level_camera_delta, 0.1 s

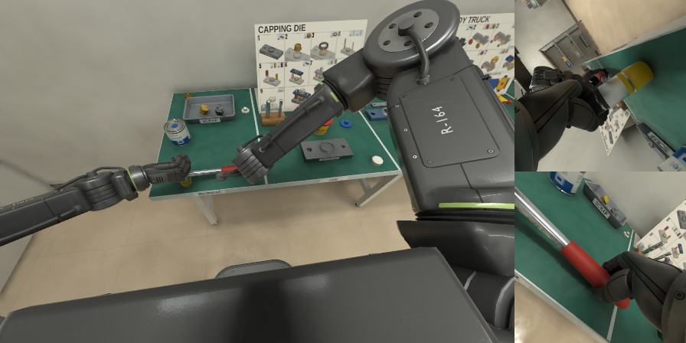R -35 479 315, 2 100 1, -18 0 98, 0, tips 14 33 103, 20 46 104, 6 44 102, -9 37 46, -18 35 43. L -208 403 310, 24 22 94, -95 -13 27, 0, tips 13 -38 101, 19 -42 103, 4 -31 99, -9 -36 47, -19 -35 42. Base. Camera 492, 0 84 55, 100 0 0

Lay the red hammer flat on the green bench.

R500500500500500500500t500505498i500499500m499497498r500500500l500500500 L499501500500500500500t496475486i496517490m499505496r500500500l500500500 B500500500
